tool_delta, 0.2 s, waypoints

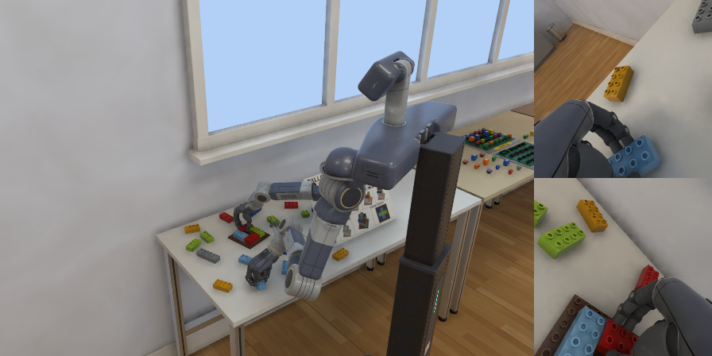R -111 1103 1700, 2 100 2, -75 0 67, 25, tips 14 26 124, 24 66 125, 6 67 125, -10 43 56, -22 41 51. L -39 1116 1364, 0 100 0, 94 0 33, 25, tips 15 -26 124, 24 -66 125, 6 -66 125, -9 -40 61, -20 -39 55. Base. Camera 1917, 0 46 89, 100 1 0

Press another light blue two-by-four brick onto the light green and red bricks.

R499500506500501500486t503531488i498484495m499484493r500500500l501500500 L500500499500500501486t504468487i498517495m499516493r500499496l500500498 B500500500
